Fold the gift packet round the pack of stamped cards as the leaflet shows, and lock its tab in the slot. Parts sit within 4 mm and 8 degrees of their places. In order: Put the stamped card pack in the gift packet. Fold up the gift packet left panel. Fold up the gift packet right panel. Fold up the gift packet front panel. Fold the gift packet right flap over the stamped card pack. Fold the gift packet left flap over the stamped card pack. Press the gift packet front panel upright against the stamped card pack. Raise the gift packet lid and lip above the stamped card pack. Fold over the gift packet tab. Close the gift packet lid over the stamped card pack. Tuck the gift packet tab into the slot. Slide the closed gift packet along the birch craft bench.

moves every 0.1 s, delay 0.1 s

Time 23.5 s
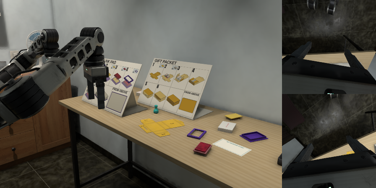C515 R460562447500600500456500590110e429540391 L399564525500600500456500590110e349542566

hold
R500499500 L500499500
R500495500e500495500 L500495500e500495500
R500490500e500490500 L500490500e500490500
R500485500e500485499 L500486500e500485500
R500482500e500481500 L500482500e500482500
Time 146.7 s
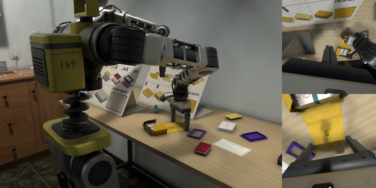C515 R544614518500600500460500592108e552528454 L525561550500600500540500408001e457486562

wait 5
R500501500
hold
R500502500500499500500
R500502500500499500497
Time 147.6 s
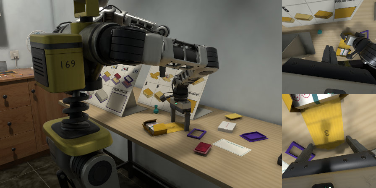C515 R544614518500600500460500592108e552528454 L526561550500600500540500408001e457486562

hold
R500502500500500500497
hold
R500502500500500500497
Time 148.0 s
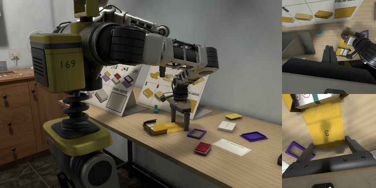C515 R544614518500600500460500592102e552528454 L526561550500600500540500408001e457486562

hold
R500501500500500500497
hold
R500501500500500500497
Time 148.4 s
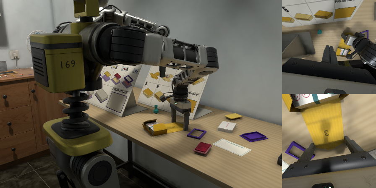C515 R544614518500600500460500592096e552528454 L526561550500600500540500408001e457486562

hold
R500502500500500500497
hold
hold
R500501500
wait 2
R500499500501500497500
R500496500502500494500
R500494500503500492500
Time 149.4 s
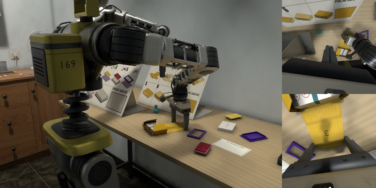C515 R544614518504600501460500592096e553527454 L526561550500600500540500408001e457486562

R500492500504500492500
R499492500504500491500
R499492500504500490500
R498492500504500490500
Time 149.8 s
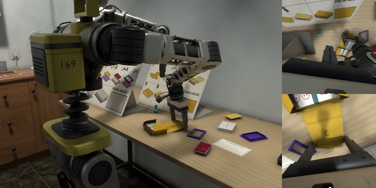C515 R544611518517598507460500592096e554522454 L526561550500600500540500408001e457486562

R498491499504500490500
R498491499505500489500
R498491499505499489500
R497491498505499489500
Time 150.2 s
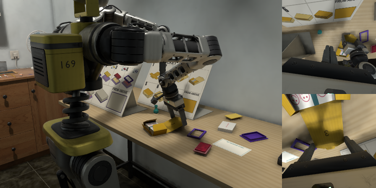C515 R543607518532593514460500592096e553519455 L526561550500600500540500408001e457486562

R497492498505500488500
R496492498505500488500
R496491499505500488500
R495491499505500488500
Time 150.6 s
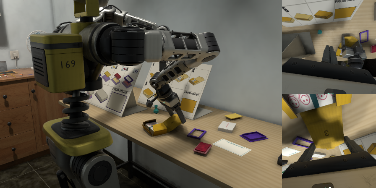C515 R541603517548585521460500591096e552517457 L526561550500600500540500408001e457486562

R495492498505500488500
R495492498505500489500
R495493497505500489500
R495493498505500489500
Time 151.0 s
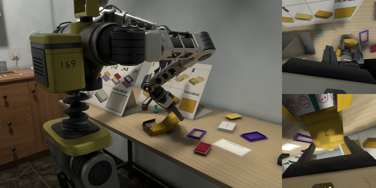C515 R539600516562574527460500591096e548517462 L526561550500600500540500408001e457486562

R495494498504500489500
R494494498504500490500
R494495497504500490500
R495496497504500490500
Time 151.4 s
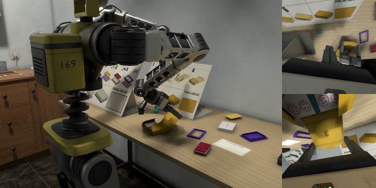C515 R537597515571563531459500591096e545518465 L526561550500600500540500408001e457486562

R496496497504501491500
R496496498503501492500
R496496499503500493500
R497498499
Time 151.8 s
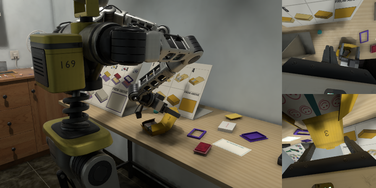C515 R535595514579551534460500592096e540521470 L526561550500600500540500408001e457486562

hold
hold
L504505494
L508509487
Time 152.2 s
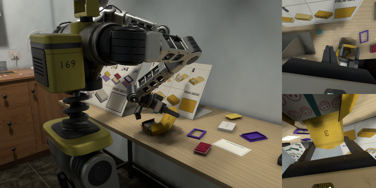C515 R535595514579550534460500592096e540521470 L526562549500600500540500408001e458486562

L511512482
L512513480
L513514479
L514515478
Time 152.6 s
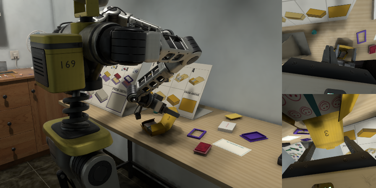C515 R535595514579550534460500592096e540521470 L530567542500600500540500408001e463488559

L515516477
L515517475
L514517475
L513517475
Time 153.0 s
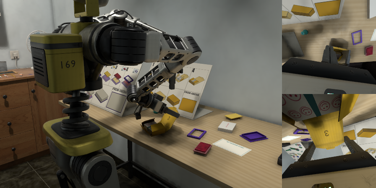C515 R535595514579550534460500592096e540521470 L537574530500600500540500408001e474493552

L512517476
L511518477
L508518480499500500500
L505517483
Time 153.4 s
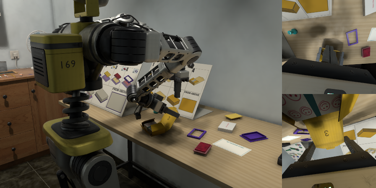C515 R535595514579550534460500592096e540521470 L542582521500600500540500408001e480498546

L502518488
L501517492
L500511497
L500503499
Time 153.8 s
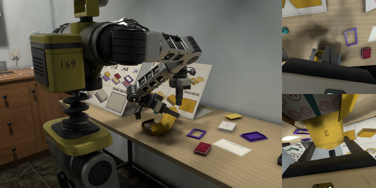C515 R535595514579550534460500592096e540521470 L542588517500600499540499408001e483502544

hold
hold
L499501500
L498502500501500500500
L497503499
